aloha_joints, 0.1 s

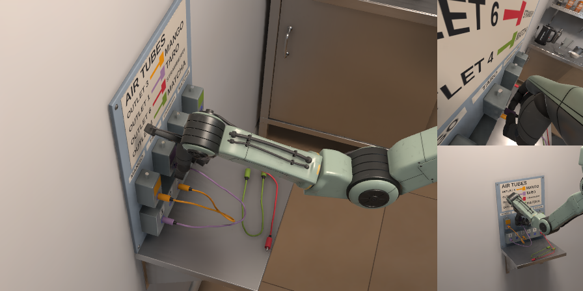R joints -14 42 70 -30 -104 99, 770 77 172, 25 18 -95, 3 -98 -18, 0, tips 20 42 128, 24 67 131, 8 54 75, -14 52 68. Torso joints 730. Camera 421 879 1291, 20 -61 -77, -94 -33 1
[-0.252, 0.739, 1.222, -0.528, -1.811, 1.733, 0.00, 0.020, 0.042, 0.128, 0.024, 0.067, 0.131, 0.008, 0.054, 0.075, -0.014, 0.052, 0.068, 0.730]

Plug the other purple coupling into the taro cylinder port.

[-0.249, 0.766, 1.170, -0.524, -1.786, 1.743, 0.01, 0.026, 0.065, 0.115, 0.030, 0.045, 0.115, 0.008, 0.054, 0.075, -0.014, 0.052, 0.068, 0.730]
